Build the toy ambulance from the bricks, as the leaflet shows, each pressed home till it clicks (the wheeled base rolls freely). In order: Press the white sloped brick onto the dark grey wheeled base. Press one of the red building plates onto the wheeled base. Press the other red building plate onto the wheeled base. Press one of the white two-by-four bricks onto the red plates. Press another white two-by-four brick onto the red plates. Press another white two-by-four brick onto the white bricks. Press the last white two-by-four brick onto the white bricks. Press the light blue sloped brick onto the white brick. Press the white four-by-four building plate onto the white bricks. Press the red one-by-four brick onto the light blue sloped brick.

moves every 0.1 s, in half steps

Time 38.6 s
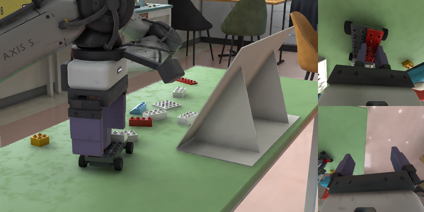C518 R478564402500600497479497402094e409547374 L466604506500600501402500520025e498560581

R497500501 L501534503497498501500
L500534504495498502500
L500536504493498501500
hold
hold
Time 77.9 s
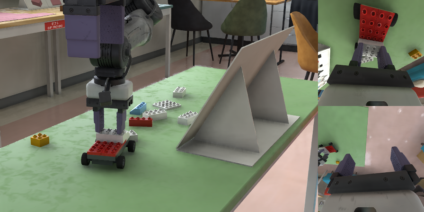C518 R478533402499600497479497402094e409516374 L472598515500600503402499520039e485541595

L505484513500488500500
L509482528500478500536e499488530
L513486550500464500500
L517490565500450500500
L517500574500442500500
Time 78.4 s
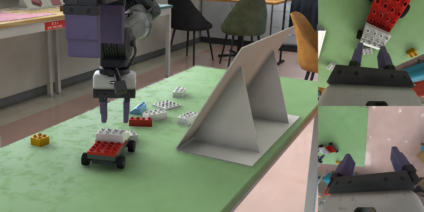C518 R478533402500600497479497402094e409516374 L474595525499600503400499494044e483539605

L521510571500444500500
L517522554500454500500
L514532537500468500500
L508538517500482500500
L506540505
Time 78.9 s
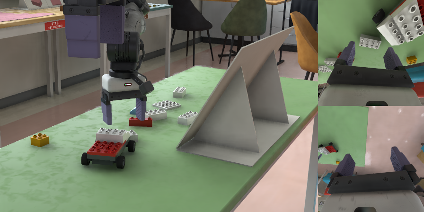C518 R478533402500600497479497402094e409516374 L478600537498600502408499460075e476539617

L503534499500498500500
L502526501
L502518501
L501512498
hold
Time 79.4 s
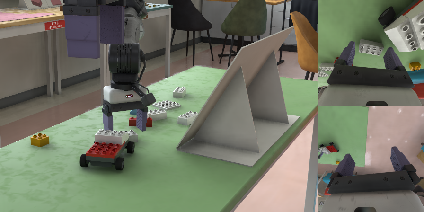C518 R478533402499600497479497402094e409516374 L479607537498600502409499458075e474541616

hold
hold
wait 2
L499500502500504500500
L498500504500508500500
L497502503500508500500
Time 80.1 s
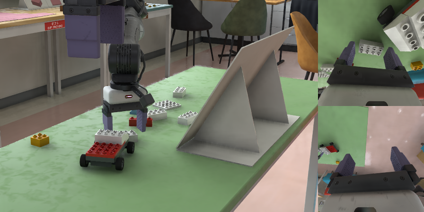C518 R478533402499600497479497402094e409516374 L478607538498600502408499461075e474540616

L497506501500508500500
L498508499
L500508500
hold
L497504501
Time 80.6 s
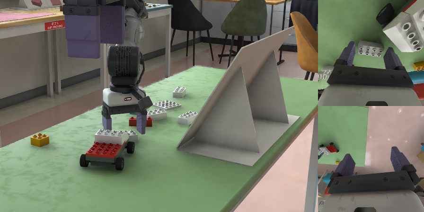C518 R478533402499600497479497402094e409516374 L478609538498600502407499464075e474541616

L498502499500500500482
hold
hold
hold
hold
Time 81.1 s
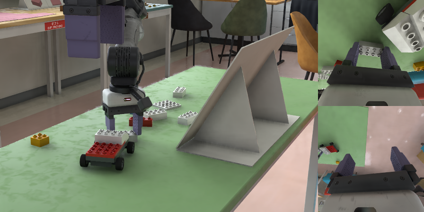C518 R478533402499600497479497402094e409516374 L478609538498600502407499464057e474541616

hold
hold
L500504500
L500508500
L500508500
L500508500500500500490
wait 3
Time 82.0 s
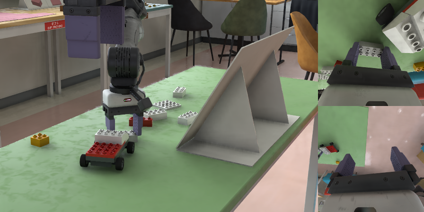C518 R478533402499600497479497402094e409516374 L478609538498600502407499464057e474541616

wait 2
L500506500
L500498500
L499488502
L500474500
L502466501e513486506
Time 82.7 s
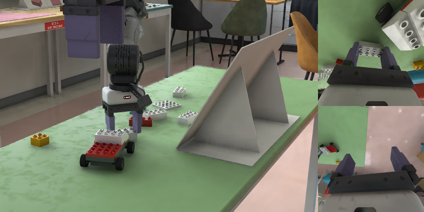C518 R478533402499600497479497402094e409516374 L478607538498600502407499464057e474540617

L503466499e514484504
L500470500
L498478499
L498488499
L500494500
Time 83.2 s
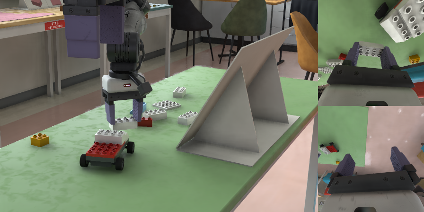C518 R478533402499600497479497402094e409516374 L478600538498600502407499464057e477538617

hold
hold
hold
L499492493500504500500
L497482483500508500500
L491472467500516500500
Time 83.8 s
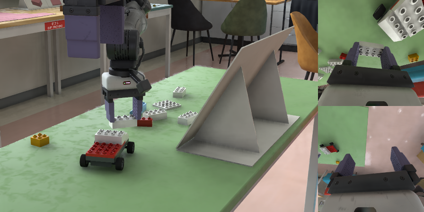C518 R478533402499600497479497402094e409516374 L478598536498600502406499467057e478537616

L485466451500524500500
L482462433500534500500
L482464419500542500500
L480476412500546500500
L477488415499544502500
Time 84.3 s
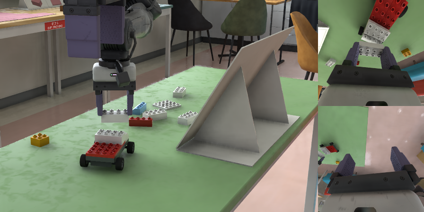C518 R478533402499600497479497402094e409516374 L473590519499600503400499498057e485540599

L480498427500536500500
L486506443500528500500
L491514465500518500500
L496516485
L499512497
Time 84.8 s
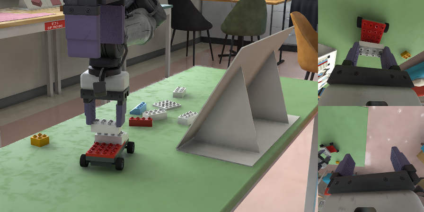C518 R478533402499600497479497402094e409516374 L470591506500600503402499520057e488541585

L500508500
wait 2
L500500500
hold
L500500500500502500500
L500500496
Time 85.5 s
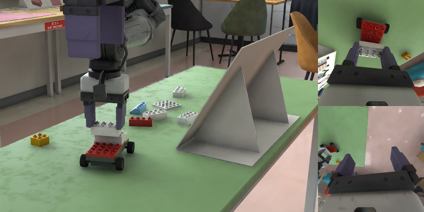C518 R478533402499600497479497402094e409516374 L470592506500600503402499520057e487542585

L500500491
L499500488
L500500489
L501500494e508496493
hold
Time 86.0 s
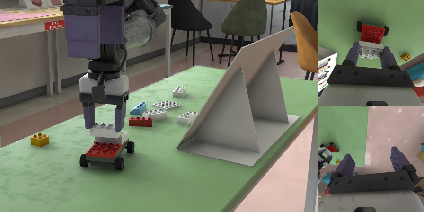C518 R478533402499600497479497402094e409516374 L470592503500600503402499521057e488542583

hold
hold
L498508499
L498514499
L497520501
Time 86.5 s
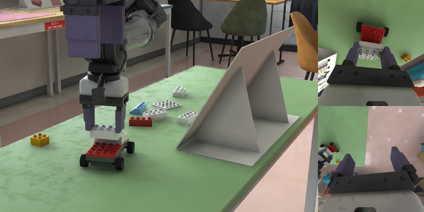C518 R478533402500600497479497402094e409516374 L470594503500600503402499520057e488542583

L499518502
L501514503
L502508505
L502508505
L502508505
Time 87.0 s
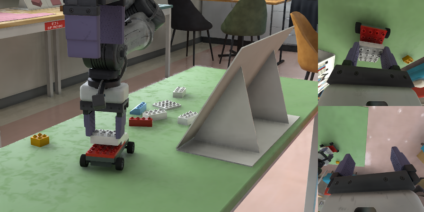C518 R478533402499600497479497402094e409516374 L470597504500600503402499521057e487543584

L502508505
L500506504
L500506504
L501506503
L499504502
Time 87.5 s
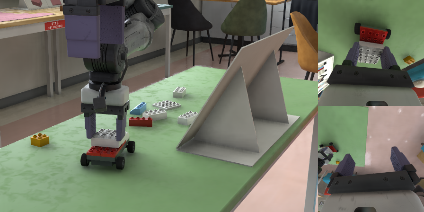C518 R478533402499600497479497402094e409516374 L470599505500600503402499520057e486543585

L497504503
L495504502
L492504503
L493510501
L497516501
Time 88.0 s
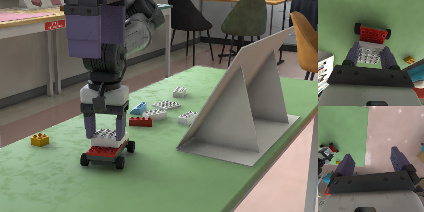C518 R478533402500600497479497402094e409516374 L470599505500600503402500521057e486543585

L500522500
L499528502
L499526502
L501526503
L501528503
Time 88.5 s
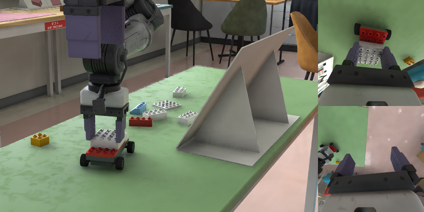C518 R478533402500600497479497402094e409516374 L470600505500600503402499521057e486544584

L500526504
L502522505
L501516507
L500510504
L500506504
